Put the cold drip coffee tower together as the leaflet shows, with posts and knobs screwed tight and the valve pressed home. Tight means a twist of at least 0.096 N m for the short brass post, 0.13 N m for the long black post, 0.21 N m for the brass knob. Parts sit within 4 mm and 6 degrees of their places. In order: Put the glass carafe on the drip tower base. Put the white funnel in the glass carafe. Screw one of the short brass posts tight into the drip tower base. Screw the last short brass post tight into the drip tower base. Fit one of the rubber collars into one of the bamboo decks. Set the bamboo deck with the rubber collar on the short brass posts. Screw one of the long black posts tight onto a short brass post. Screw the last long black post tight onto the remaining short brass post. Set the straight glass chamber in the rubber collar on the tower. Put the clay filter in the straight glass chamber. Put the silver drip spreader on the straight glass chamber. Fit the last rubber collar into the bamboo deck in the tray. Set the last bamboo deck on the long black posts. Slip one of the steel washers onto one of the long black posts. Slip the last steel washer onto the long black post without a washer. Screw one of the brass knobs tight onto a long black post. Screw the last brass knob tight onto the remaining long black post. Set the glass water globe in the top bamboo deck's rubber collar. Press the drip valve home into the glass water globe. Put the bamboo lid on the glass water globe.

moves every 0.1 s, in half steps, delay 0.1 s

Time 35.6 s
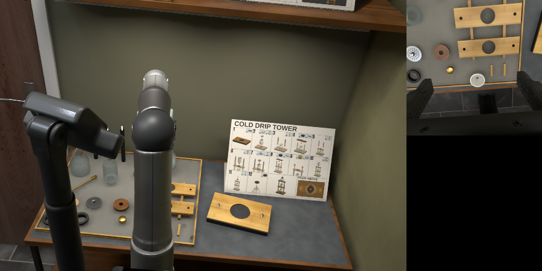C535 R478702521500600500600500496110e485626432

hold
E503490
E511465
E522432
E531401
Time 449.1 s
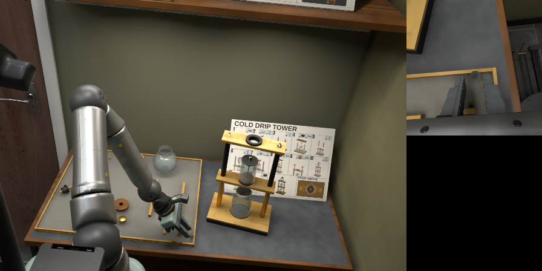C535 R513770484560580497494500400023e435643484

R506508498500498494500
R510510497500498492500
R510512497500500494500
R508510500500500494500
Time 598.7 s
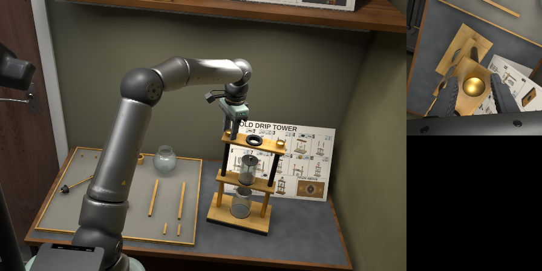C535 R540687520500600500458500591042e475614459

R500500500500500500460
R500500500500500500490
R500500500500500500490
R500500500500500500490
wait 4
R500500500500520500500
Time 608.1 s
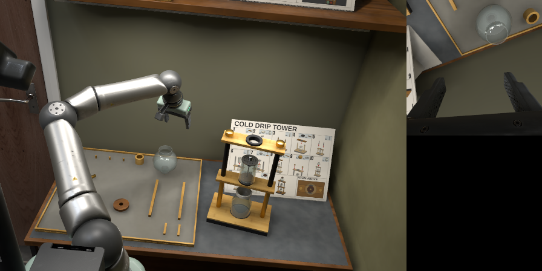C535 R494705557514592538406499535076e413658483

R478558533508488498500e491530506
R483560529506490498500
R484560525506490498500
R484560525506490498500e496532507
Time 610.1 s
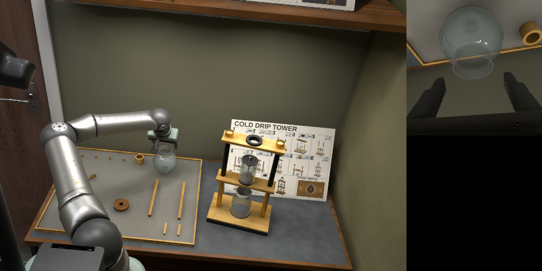C535 R485743571508586550401500516076e410677487

R500518500
R500512500
R502506499
R500502500
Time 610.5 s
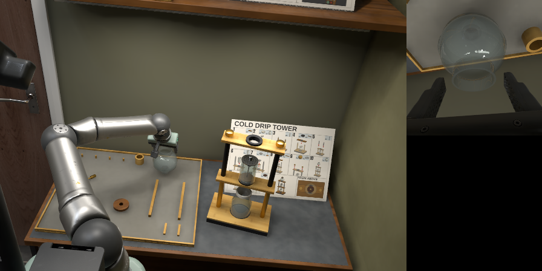C535 R485747571508586550401500516076e410679487

Re498508499
hold
hold
hold
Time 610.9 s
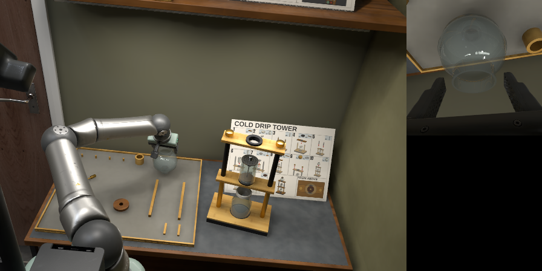C535 R485748571508586550401500516076e410680487

hold
R500500500500500500492
hold
R500500500500500500492
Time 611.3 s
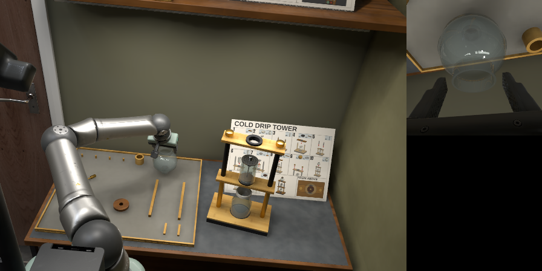C535 R485748571508586550401500516068e410680487

hold
R500500500500500500492
hold
R500500500500500500492
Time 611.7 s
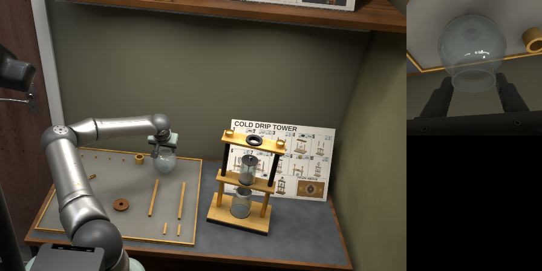C535 R485748571508586550401500516056e410680487

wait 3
R500494500
R500484500
R500472500
R500466500
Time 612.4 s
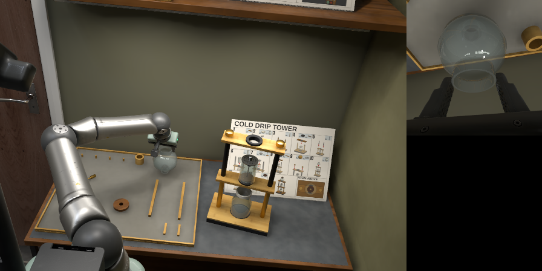C535 R485746571508586550401500516056e410679487

R501462498e497484497
R504458491
R507450480500502500500
R513440470500504500500e491466488
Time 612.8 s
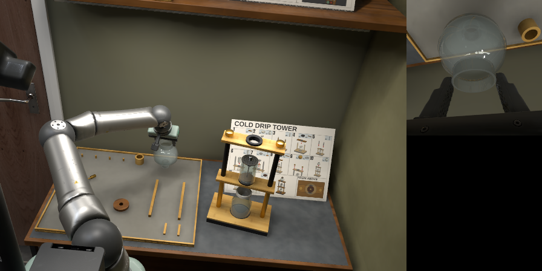C535 R485738570508586550401500516056e410675486

R515434463500506500500
R515434461
R515432461500504500500e494462485
R515434463500506500500
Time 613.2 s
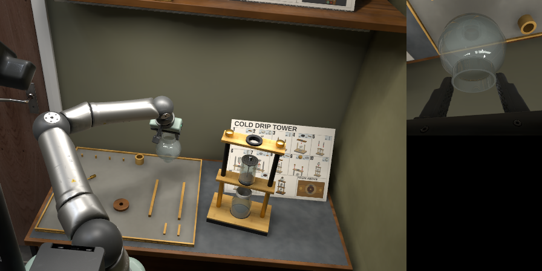C535 R489722561510586549402500520056e408666483

R515436463
R517434462500504500500e498464486
R517434461500504500500
R515434461500504500500
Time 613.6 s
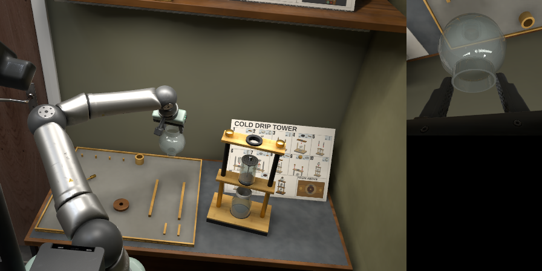C535 R492710554512586549403500523056e407658480

R517432461500506500500e500468484
R519434462500506500500
R523438461500506500500
R530440457500508500500e510472491
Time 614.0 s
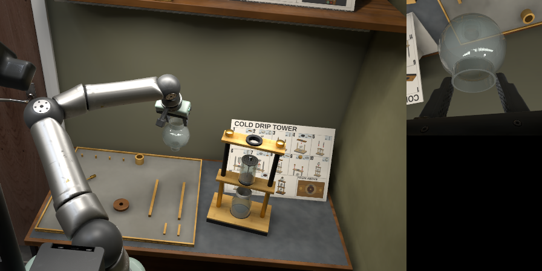C535 R496693544514586548404500527056e407650476

R532442457500508500500
R533444458500508500500
R534444456500510500500
R534444456500510500500e517476494
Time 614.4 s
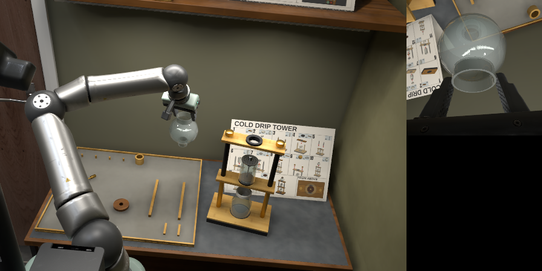C535 R503681535517586547406500534056e410643474

R532444455500508500500
R532442455500508500500
R532442455500508500500
R532444457500508500500e519478495
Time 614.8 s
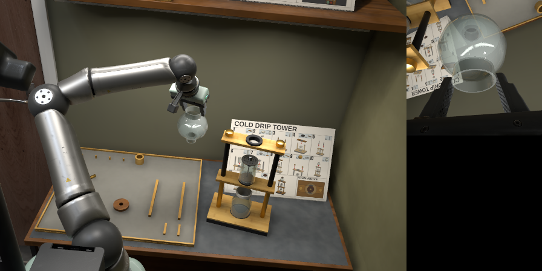C535 R510668524520586546408500540056e414637472

R530444457500508500500
R531444459500508500500
R536450462500510500500
R541458469500510500500
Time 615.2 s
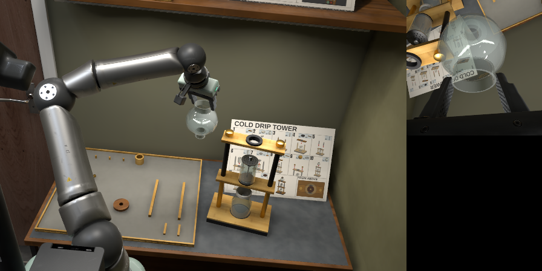C535 R517656515523587545411500546056e419631470

R551472483500510500500
R562484492501510498500e550496516
R566494499501510498500
R566496501500510500500
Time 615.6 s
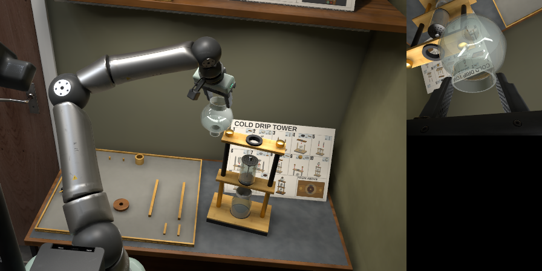C535 R529651512527586543415500552056e428628471

R568496501500512500500
R568496501500512500500e556502518
R561498503500510500500
R555500506502508499500
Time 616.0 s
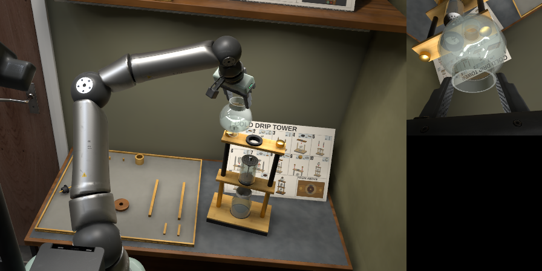C535 R544650512530587540420500559056e441628475

R548502510502506499500
R544504511499504498500
R543506514499504498500e540514512
R540504512500504500500
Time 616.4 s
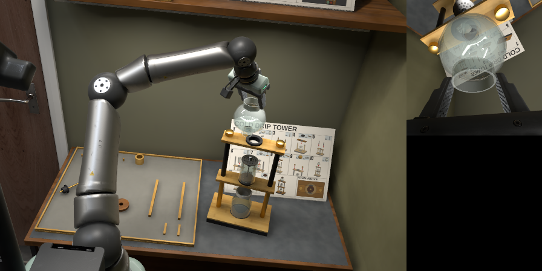C535 R555651514532586539422500563056e451628477

R534502510500504500500
R522502507
R509500504502502499500
hold
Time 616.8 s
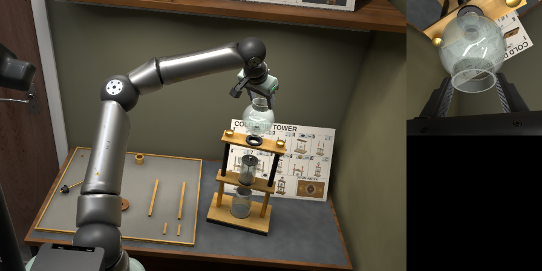C535 R561652516533587538424500565056e458630479

hold
hold
R500504500
R499508498
R499514498
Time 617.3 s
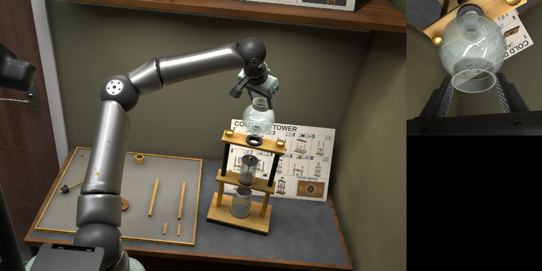C535 R562652516533586538424500565056e458630479

R499518498
R500516500
R500512500
hold
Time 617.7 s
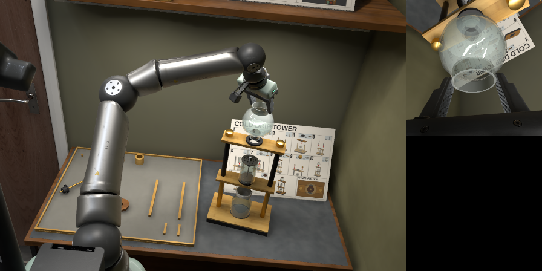C535 R562656516533586538424500565056e457631479

hold
hold
R500500500
R500502500
R500504500
